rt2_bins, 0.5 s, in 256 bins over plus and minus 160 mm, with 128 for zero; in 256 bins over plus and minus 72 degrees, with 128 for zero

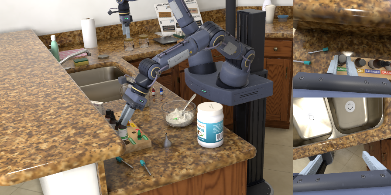R 357 -549 240, 0 0 -100, -17 -99 0, 110. L 745 396 122, 57 -1 -82, -2 -100 0, 20. Base. Camera 1157 1656 732, -35 -86 -37, -91 40 -7

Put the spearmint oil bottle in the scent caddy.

0 128 128 128 128 128 128 0 115 130 119 127 109 128 254 128 128 128
